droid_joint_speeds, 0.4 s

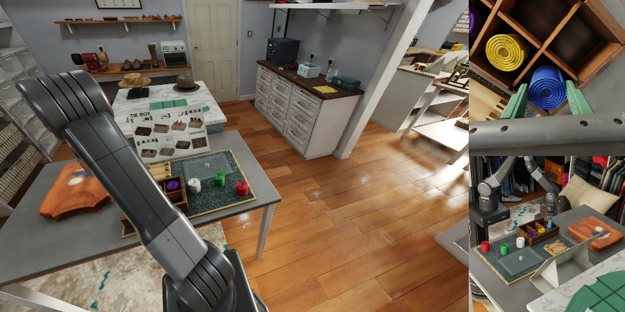R joints -32 46 84 0 50 -12, 534 222 101, 0 0 -100, -70 71 0, 55. Torso joints 472. Base. Camera -88 -27 728, 72 -25 -64, -33 -94 0

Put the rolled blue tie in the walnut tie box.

[0.00, 0.01, 0.00, 0.00, -0.01, 0.00, 0.59, 0.000, 0.000, 0.000, 0.000]
